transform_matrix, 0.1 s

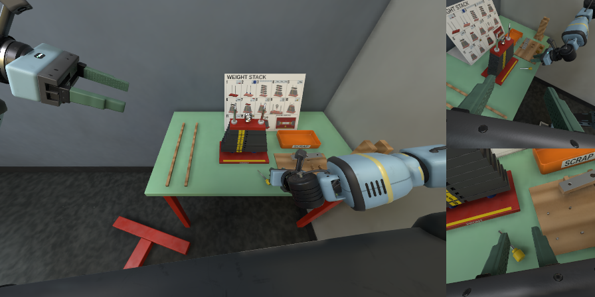R 466 -262 90, 71 -12 -69, -16 -99 0, 34. L 482 167 431, 17 -83 -54, -98 -20 0, 74. Base. Head -7 49. Camera 174 -9 587, 65 -8 -75, -12 -99 0
right matrix: 0.683 -0.163 0.712 0.466 -0.111 -0.987 -0.119 -0.262 0.722 0.002 -0.692 0.090; gripper: 0.034
left matrix: 0.102 -0.980 0.168 0.482 -0.529 -0.197 -0.825 0.167 0.842 -0.004 -0.539 0.431; gripper: 0.074
base: 0.000 0.000 0.000
head: -0.121 0.850

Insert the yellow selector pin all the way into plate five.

right matrix: 0.636 0.107 0.764 0.456 0.068 -0.994 0.082 -0.259 0.769 0.000 -0.640 0.092
left matrix: 0.102 -0.980 0.168 0.482 -0.530 -0.197 -0.825 0.167 0.842 -0.005 -0.539 0.432
